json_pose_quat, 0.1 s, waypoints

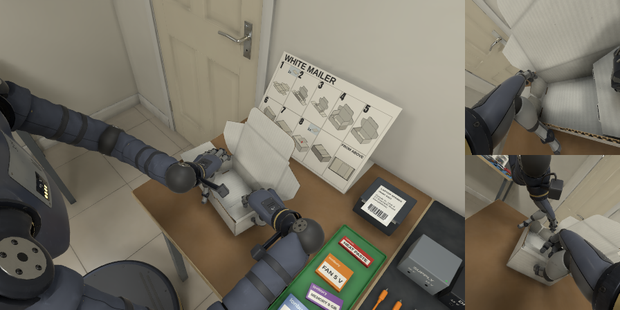R 517 -161 871, 1 39 -92, 3 92 39, 17, tips 15 24 124, 16 69 125, 6 44 73, -10 40 65, -21 39 59. L 505 -2 849, 18 10 -98, -84 -51 -21, 96, tips 16 33 110, 21 -126 110, 4 -127 111, -13 -126 108, -30 -122 87. Base. Camera 244 -478 1569, 37 55 -75, 83 -55 1
{"right": {"position": [0.517, -0.161, 0.871], "rotation": [0.001, 0.014, 0.980, 0.200], "gripper": 0.017, "thumb": [0.015, 0.024, 0.124], "index": [0.016, 0.069, 0.125], "middle": [0.006, 0.044, 0.073], "ring": [-0.010, 0.040, 0.065], "little": [-0.021, 0.039, 0.059]}, "left": {"position": [0.505, -0.002, 0.849], "rotation": [0.089, -0.867, 0.487, -0.053], "gripper": 0.096, "thumb": [0.016, 0.033, 0.110], "index": [0.021, -0.126, 0.110], "middle": [0.004, -0.127, 0.111], "ring": [-0.013, -0.126, 0.108], "little": [-0.030, -0.122, 0.087]}, "base": [0.000, 0.000, 0.000]}

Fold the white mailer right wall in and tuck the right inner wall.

{"right": {"position": [0.518, -0.163, 0.864], "rotation": [0.001, 0.011, 0.979, 0.203], "gripper": 0.000, "thumb": [0.015, 0.031, 0.123], "index": [0.016, 0.064, 0.124], "middle": [0.006, 0.044, 0.072], "ring": [-0.010, 0.040, 0.064], "little": [-0.021, 0.039, 0.057]}, "left": {"position": [0.505, -0.003, 0.840], "rotation": [0.068, -0.865, 0.495, -0.037], "thumb": [0.015, 0.033, 0.110], "middle": [0.007, -0.112, 0.117], "little": [-0.029, -0.121, 0.088]}}
